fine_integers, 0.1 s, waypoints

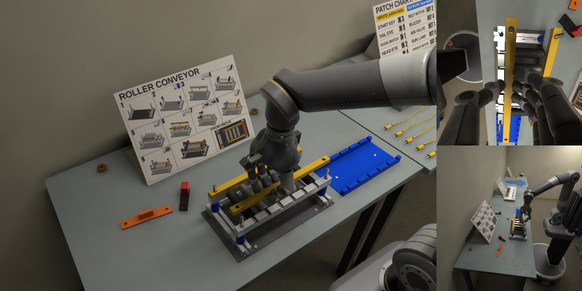R 413 117 966, 3 1 -100, 100 3 3, 12, tips 0 -19 175, 30 15 178, 0 15 177, -30 16 178. Base. Camera -20 523 1635, 64 -38 -67, -52 -85 -1
41298,11703,96572,21811,22405,351,1154,0,-1937,17489,3034,1525,17804,0,1547,17741,-3034,1556,17770,0,0,0

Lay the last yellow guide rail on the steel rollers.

41014,11688,96584,21747,22358,302,97,0,878,16091,3034,28,17158,0,177,17183,-3034,69,17122,1,0,-4
